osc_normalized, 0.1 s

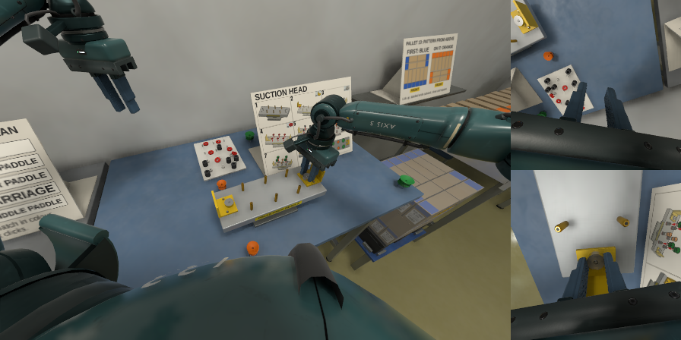R 498 -44 945, 0 0 -100, 70 72 0, 24. L 390 400 1163, 0 0 -100, -4 100 0, 28. Base. Head 15 46. Camera 107 21 1339, 67 18 -72, 26 -97 0

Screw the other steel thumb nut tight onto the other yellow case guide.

[0.000, 0.000, 0.000, 0.003, 0.005, -0.308, 1.00, 0.000, 0.000, 0.000, 0.000, 0.000, 0.000, 0.49, 0.000, 0.000, 0.000, 0.000, 0.000]
